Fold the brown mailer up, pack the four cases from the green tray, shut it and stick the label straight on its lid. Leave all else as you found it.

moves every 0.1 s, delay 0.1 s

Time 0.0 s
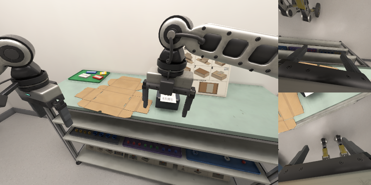C533 R519559317500600500594500466110e580516280 L431568315500600500406500534110e378536272 E520533

hold
R500497500 L500497500
R500490500e500491500 L500490500e500491500
R500482500e500482500 L500482500e500482500
R500477500e500477500 L500477500e500477500
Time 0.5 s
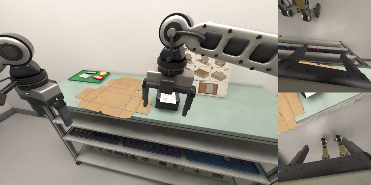C533 R519558317500600500594500466110e580517279 L431567315500600500406500534110e378537272 E520533

R500475500e500476500 L500475500e500477501
R500476500e500477500 L500476500e500477501
R500481500e500480500 L500482500e500479499
R500490500e501487500 L500490500e499485498
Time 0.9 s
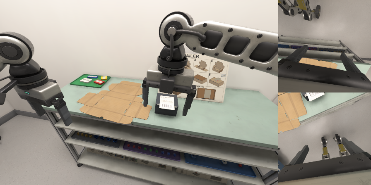C533 R519558317500600500594500466110e579517279 L431566315500600500406500534110e378537273 E520533

hold
hold
R500500500
hold
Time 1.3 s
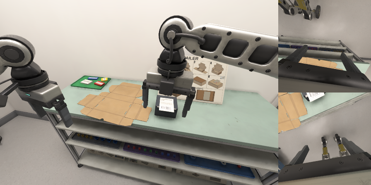C533 R519559317500600500594500466110e580516279 L431568315500600500406500534110e378536272 E520533

hold
E490509
E466531
E439556
E424569
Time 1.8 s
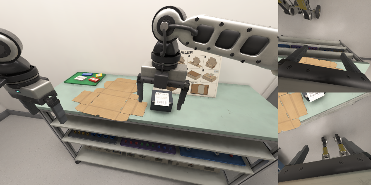C537 R513557319500600500596500473110e576515286 L425566310500600500404500527110e375535264 E516537

E433562
E457539
hold
hold
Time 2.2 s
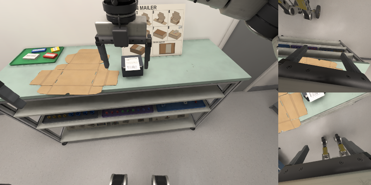C551 R489553323500600500600500499110e558510307 L406561291500600500400500501110e370530233 E501551

hold
hold
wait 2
B499500502
B493500510
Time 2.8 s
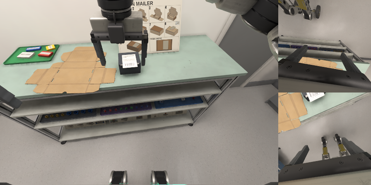C551 R488552323500600500600500500110e557510308 L406561290500600500400500500110e370530232 E500552

B484500524
R499499498 B473499538
L499500497 B465498550
B458498560
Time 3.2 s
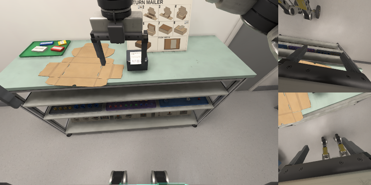C551 R487552323500600500600500500110e559510308 L406561290500600500400500499110e370530236 E500552

B454497567
R499500499 L499499499 B450497572
L500499499 B449497574
B450497573
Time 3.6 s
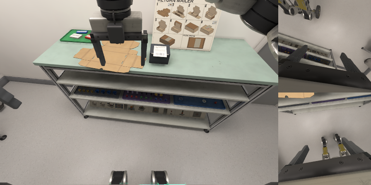C551 R487552323500600500600500500110e559510309 L405561289500600500400500500110e370530238 E500552

B453496569
R501500501 B457497563
B463498554
B471499543
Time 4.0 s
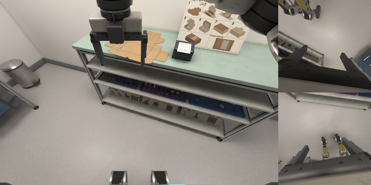C551 R487552323500600500600500500110e558510309 L405561289500600500400500500110e370530236 E500552

B480499530
L501500502 B489500516
R502501501 L502500503 B499500507
B510500510
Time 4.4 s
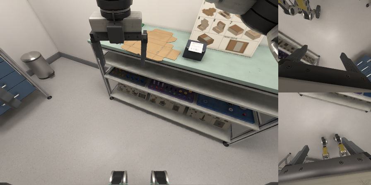C551 R487552323500600500600500500110e557510308 L405561290500600500400500500110e370530232 E500552

L500501501 B522500521
R499500502 B532501533
B541502542
B549503551
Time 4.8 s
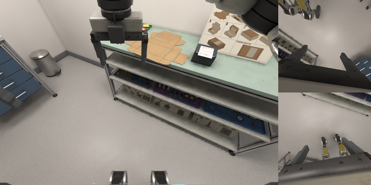C551 R487552323500600500600500500110e558510305 L406561290500600500400500499110e370530232 E500552

L499500500 B557503558
R499501501 B562503564
B565504567
B567505569
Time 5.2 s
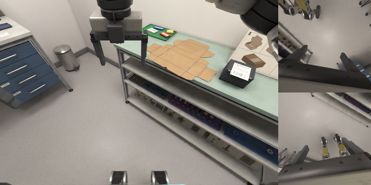C551 R487552323500600500600500500110e559510303 L405561289500600500400500500110e370530231 E500552

B567505569
B564504567
B560503563
B555503557
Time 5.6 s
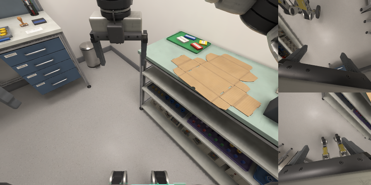C551 R487552323500600500600500500110e559510303 L405561289500600500400500500110e370530231 E500552

B548502549
B539502540
B529501530
B519500520
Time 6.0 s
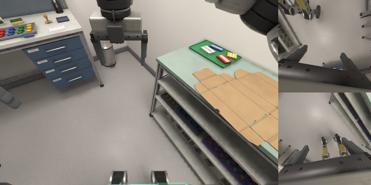C551 R487552323500600500600500500110e558510305 L405561289500600500400500500110e370530231 E500552

R501499499 L501500500 B508500509
B502500497
B502500487
B505500478
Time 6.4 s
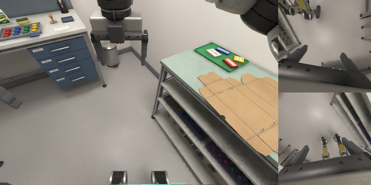C551 R488552323500600500600500500110e557510308 L406561290500600500400500500110e370530231 E500552

R501501501 L501500502 B508500469
B510499459
R501500500 B511499451
B513499444
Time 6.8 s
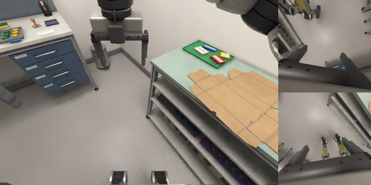C551 R488552323500600500600500500110e556510308 L406561290500600500400500500110e370530229 E500552

L500500501 B514500438
B516499432
R501500500 B517499426
B518499422
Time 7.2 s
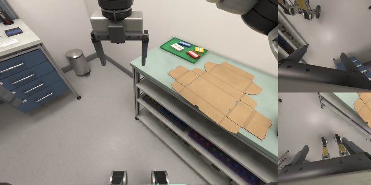C551 R488552323500600500600500500110e555510308 L406561290500600500400500500110e370529227 E500552

L501500500 B518499420
R500500500 B518498419
B518498419
B518499420
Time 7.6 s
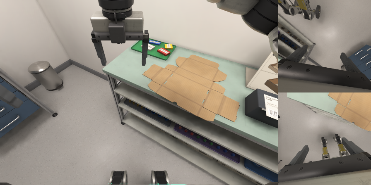C551 R488552323500600500600500500110e555510308 L406561290500600500400500500110e370529227 E500552

B518499422
B517499424
B516499428
B515499434
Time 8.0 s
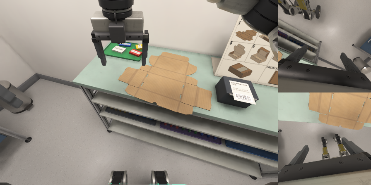C551 R488552323500600500600500500110e555510308 L406561290500600500400500500110e370529227 E500552

B513499441
R499500500 B511499448
B510499455
B508500464
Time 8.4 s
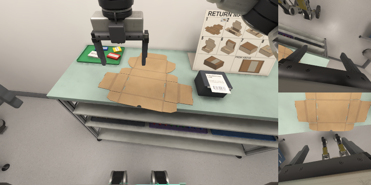C551 R488552323500600500600500500110e556510308 L406561290500600500400500500110e370529229 E500552

L499500500 B506500473
R499500499 L499500499 B504500482
R499500499 L499500498
hold
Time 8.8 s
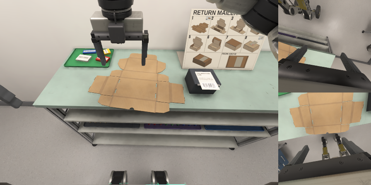C551 R488552323500600500600500500110e557510308 L406561290500600500400500500110e370530231 E500552

hold
hold
hold
hold
hold
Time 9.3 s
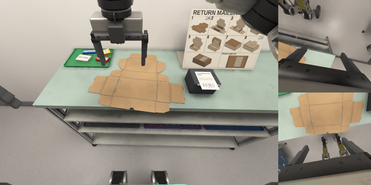C551 R488552323500600500600500500110e557510308 L406561290500600500400500500110e370530231 E500552

L499501503501499500500
L498502506503498500500
L497503510505497500500
L496503513507496501500
L495504516509495501500
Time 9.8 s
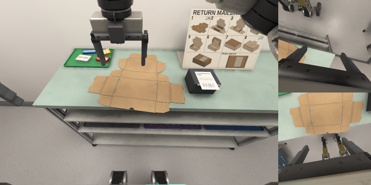C551 R488552323500600500600500500110e557510308 L405562292500600504400500497110e370530231 E500552

L494504520511494501500e501509497
L493504523513493500500
L492503527515493500500
L491502529517493501500e502511497
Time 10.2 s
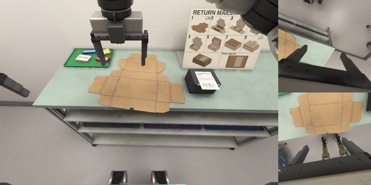C551 R488552323500600500600500500110e557510308 L402564300498598520401500488110e370533230 E500552

L490500532519493501500e502513496
L490498535520494501500e502514497
L490496536521495502500e503516500
L492492538523496502500e503517500
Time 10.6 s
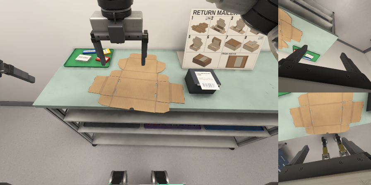C551 R488552323500600500600500500110e557510308 L398564314493589544402503478110e371538229 E500552

L495488539525497501500e504518501
L499485539526499501500e505520503
L504481538527501502500e506521506
L509476537527503503500e506522508
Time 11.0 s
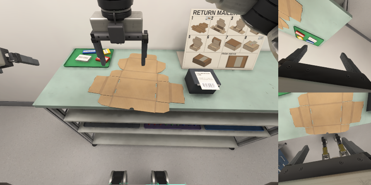C551 R488552323500600500600500500110e557510308 L396560331489569572403509476110e372545230 E500552

L516471536529506504500e507522510
L521464535531509506500e507520512
L526456532532511510500
L530450527532513514500
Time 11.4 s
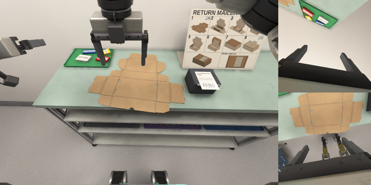C551 R488552323500600500600500500110e557510308 L402547347493532594401511489110e375553234 E500552

L535448520532515519500e507512519
L541451513532516523500e506508519
L549456506531517525500e506507521
L558465499529518528500e506506523
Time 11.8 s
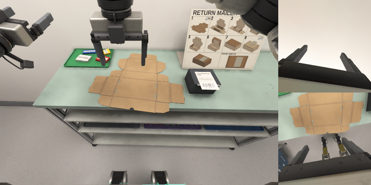C551 R488553323500600500600500500110e557510308 L416526356511487598402484509110e377558242 E500552

L564475492527519531500e506503523
L568487487525520533500
L569500484523520534500
L567514482521520536500e507497525
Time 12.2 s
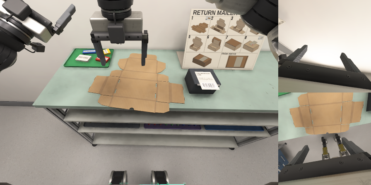C551 R488552323500600500600500500110e557510308 L443515354549464579424438519110e380559253 E500552

L562527482519519538500e507495524
L555538483516518540500e507493524
L545546485515517540500
L534552489513515540500
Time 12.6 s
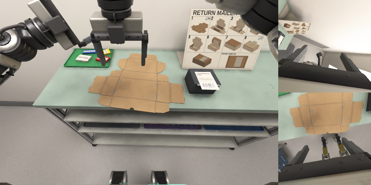C551 R488552323500600500600500500110e557510308 L470525346584483552474404511110e383558263 E500552

L523555493511513540500e506486522
L512554497509511539500
L502550501508509538500
L493545506507506537500
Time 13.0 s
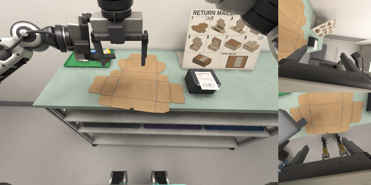C551 R488553323500600500600500500110e557510308 L481548343590529534533406494110e385552272 E500552

L485539510506503536500
L478533513506502534500e504480515
L473526515506500531500e504480513
L470519516506498528500e505484511
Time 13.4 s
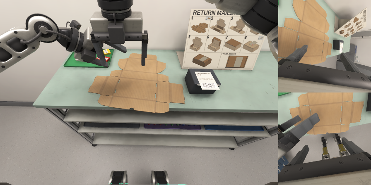C551 R488552323500600500600500500110e557510308 L475565347565568534575437482110e388545280 E500552

L470512515506497526500e504485509
L470507515506497524500e504486508
L472503514505497521500e504488507
L475500512504497517500e502488505
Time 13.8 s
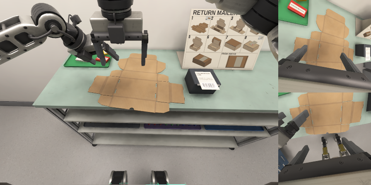C551 R488552323500600500600500500110e557510308 L462572353533584542594472481110e390538284 E500552

L479498510504497514500e502490504
L482497508503497511500e503492504
L487497505502497508500e501494502
L492498503501498505500
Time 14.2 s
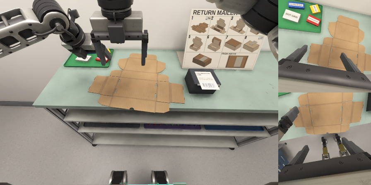C551 R488552323500600500600500500110e557510308 L453571358512587548599495484110e391534286 E500552

L497499502501499503500
hold
hold
R503500506494506519460 L501505502500501500460
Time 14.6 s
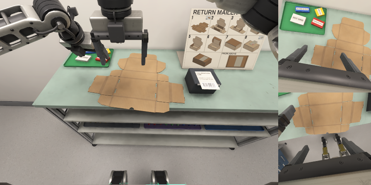C551 R488552323500600500600500500110e557510308 L450570359507587550599500486110e391532287 E500552

R507499512488513538460 L501509504500501500460
R512497517485518545460 L503511506500500500460
R510496517485521545460 L502511506500500500460
R509496517484523543460 L500511505500500500460
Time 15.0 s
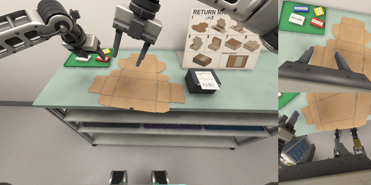C551 R490551327457590490589541482065e577523306 L451573360507586550599500485061e391534287 E500552

R512497518484525542465 L500511505500500500469
R515498520484527540500e541548461 L501510506
R517499521483529538500 L501510506
R519500522482530536500 L501511505
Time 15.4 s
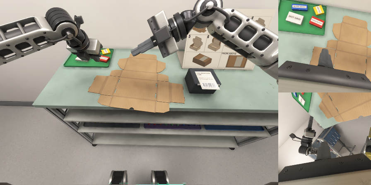C551 R495550335411545500537574443000e599546292 L451578363507587550599500485000e393536288 E500552

R522504523481532535500 L501511505
R525507524480534533500 L501510505
R526510524478534531500 L500510505
R527512523477534529500 L501511506
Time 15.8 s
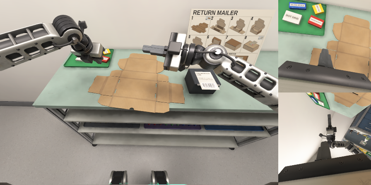C551 R505552345408501539469556423000e608562275 L452583365507587550599500485000e395538289 E500552

R528516521477534527500e507493496 L501510506
R531521521475535524500e499501501 L501510505
R533528520472536522500e491508506 L501510505
R534533519470536519500 L501511506
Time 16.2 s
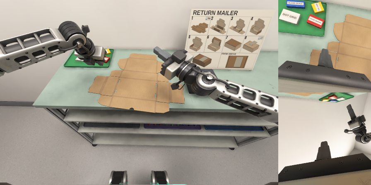C551 R517559354441491580419507441000e610561271 L452587367507587550599500485000e396540290 E500552

R534537516468535516500 L501511506
R533541513465535512500 L501510506
R532543510463534508500 L501510505
R530544506461532503500 L500511505
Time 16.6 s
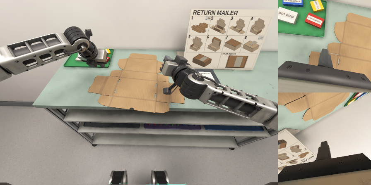C551 R532574361488526596405469497000e603566277 L453592370507587550599500485000e398542291 E500552

R529543502459531500500 L501511506
R525539498457529499500 L501510506
R521533495459526498500 L501510505
R512520495473516498500 L500507503
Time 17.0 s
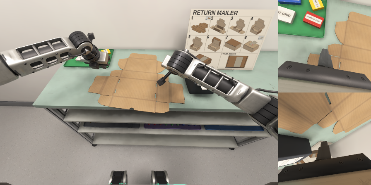C551 R545593362526575561418483555000e589566289 L453596372507587550599500485000e400544292 E500552

R503506497489506499500
R500500499 L500499500
hold
hold
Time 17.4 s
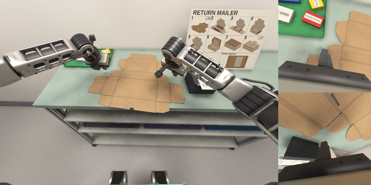C551 R548598361534587536427500568000e582564294 L453598373507587550599500485000e401544293 E500552

L500500500
R499507501 L499507500
R496521502 L498521501
R494528501 L497528501
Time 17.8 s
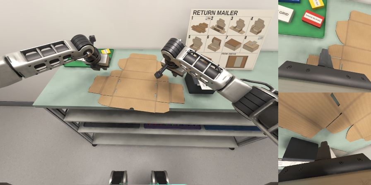C551 R547600361534587537427500568000e582565294 L453600373507587550599500485000e401545293 E500552

R495523499 L498523499
R495513497 L499513496500500499500
R492506494 L499505493
R488503490499498501500 L497502484500499500500
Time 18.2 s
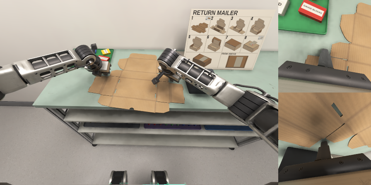C551 R545608361535586537427500569000e580568292 L452608373508586550599499485000e402549292 E500552

R488503485499495501500 L494502470499495500500
R489503481499492500500 L492502460499493500500
R491504481499492500500 L491502456499492500500e479497481
R495497486499493500500 L492495465499493501500
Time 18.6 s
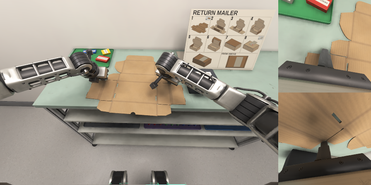C551 R541608355532586540422500563000e581569291 L450608360504586551600499492000e395549286 E500552

R500482494 L496480484
R502473495506496500532 L499471500499499500540
R499480481519490498500 L499475505499500500540
R496492466529484498500 L498482503498502497540
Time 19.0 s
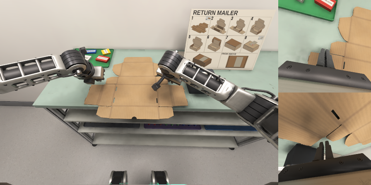C551 R541600351529583548417496556022e585568290 L448600354501587550600500497019e391546282 E500552

R494494461534481503500 L498484503497506490522
R493494461533481510500 L498485503495509484500
R492493461530482517500 L497485504494511480500
R490494461526484524500 L498485504494512478500
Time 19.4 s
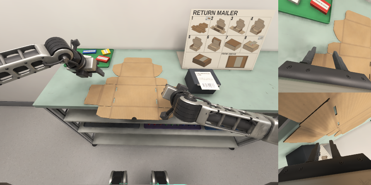C551 R538598335505551586408469524032e603571272 L447593355521588544598483488056e387542280 E500552

R489497460520486530500 L498485504494512478500
R489499459513488535500 L500485505493513478500
R489501459507491538500 L501485506493513478500
R489502459501493539500 L503487506494513478500
